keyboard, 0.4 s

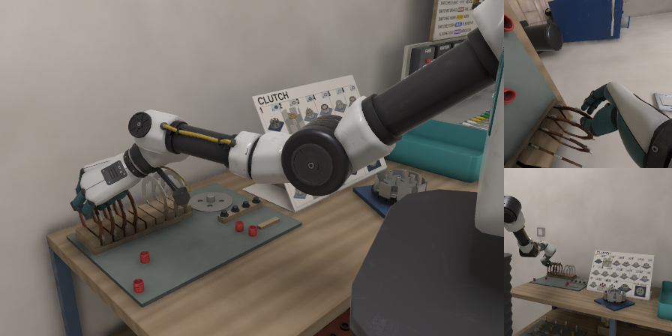R -314 405 801, -49 71 51, -72 0 -69, 11, tips 15 34 124, 24 60 125, 6 60 125, -10 40 66, -22 39 59. Base. Camera 512, 0 37 93, 100 1 0

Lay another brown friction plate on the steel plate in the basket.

> x11 thumb 0 4 0 index 0 -4 0 middle 0 -7 0
